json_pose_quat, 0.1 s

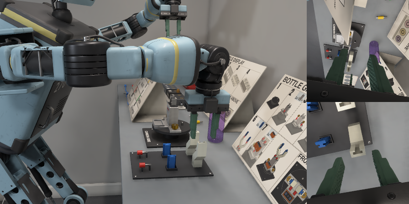R 608 -279 125, -1 4 -100, 98 22 0, 46. L 501 212 364, 7 -37 -93, 98 19 0, 33. Base. Camera 527 -1025 425, -8 96 -28, 100 9 3
{"right": {"position": [0.608, -0.279, 0.125], "rotation": [0.017, -0.626, -0.779, -0.014], "gripper": 0.046}, "left": {"position": [0.501, 0.212, 0.364], "rotation": [0.146, 0.626, 0.757, -0.121], "gripper": 0.033}, "base": [0.000, 0.000, 0.000]}

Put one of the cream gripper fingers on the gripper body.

{"right": {"position": [0.607, -0.278, 0.120]}}
